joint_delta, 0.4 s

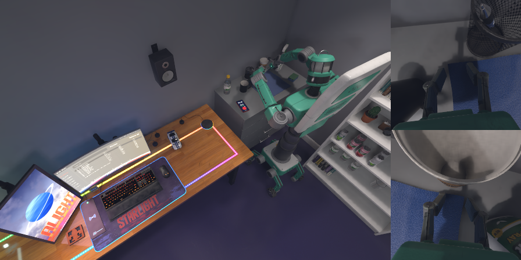R joints 115 -8 -11 72 48 -18 -44, 729 -279 134, 49 5 -87, 11 -99 0, 44. L joints 104 -11 45 57 -83 -53 85, 687 0 143, 48 13 -87, 25 -97 0, 44. Torso joints 315. Base. Camera -497 1150 1581, 52 -22 -82, -47 -88 -6

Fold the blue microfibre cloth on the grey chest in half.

R477498493472498496510500 L466490489451501511476500
